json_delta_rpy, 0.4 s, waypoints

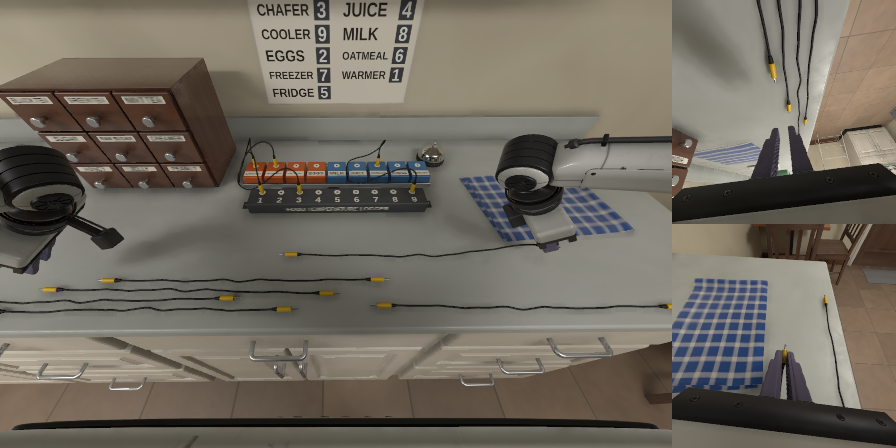R 429 -431 54, 2 -65 -76, -100 5 -7, 9. L 369 534 85, -1 71 -71, -100 -1 0, 17. Base. Head 0 50. Camera 147 0 450, 64 0 -77, 0 -100 0

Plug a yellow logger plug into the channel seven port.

{"right": {"position": {"x": 5.3, "y": 65.7, "z": 49.9}, "rotation": {"roll": 14.8, "pitch": -10.0, "yaw": -14.0}, "grip": 0.00}, "left": {"position": {"x": 0.1, "y": 0.0, "z": -0.1}}, "base": {"forward": -0.1, "left": 0.0, "turn_left": 0.0}}
